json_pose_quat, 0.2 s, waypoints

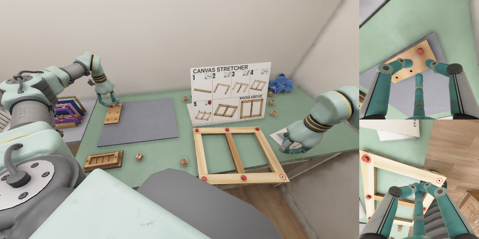R 511 -217 953, 0 0 -100, -96 -29 0, 0, tips 0 -6 146, 4 3 147, -6 2 147. L 435 650 910, 0 -1 -100, 81 59 -1, 32, tips 0 24 146, 21 -12 146, -21 -12 146. Base. Head 27 48. Camera 96 38 1418, 59 30 -75, 45 -89 0
{"right": {"position": [0.511, -0.217, 0.953], "rotation": [0.000, 0.804, -0.594, -0.002], "gripper": 0.000, "thumb": [0.000, -0.006, 0.146], "index": [0.004, 0.003, 0.147], "middle": [-0.006, 0.002, 0.147]}, "left": {"position": [0.435, 0.650, 0.910], "rotation": [0.001, 0.455, 0.890, -0.007], "gripper": 0.032, "thumb": [0.000, 0.024, 0.146], "index": [0.021, -0.012, 0.146], "middle": [-0.021, -0.012, 0.146]}, "base": [0.000, 0.000, 0.000], "head": [0.470, 0.840]}

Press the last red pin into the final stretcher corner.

{"right": {"rotation": [-0.003, 0.804, -0.594, -0.005], "gripper": 0.048, "thumb": [0.000, 0.023, 0.124], "index": [-0.032, -0.018, 0.109], "middle": [0.032, -0.018, 0.109]}, "left": {"position": [0.440, 0.681, 0.893], "rotation": [0.003, 0.452, 0.892, -0.004], "index": [0.022, -0.012, 0.146], "middle": [-0.022, -0.012, 0.146]}, "base": [0.000, -0.001, 0.000], "head": [0.466, 0.837]}
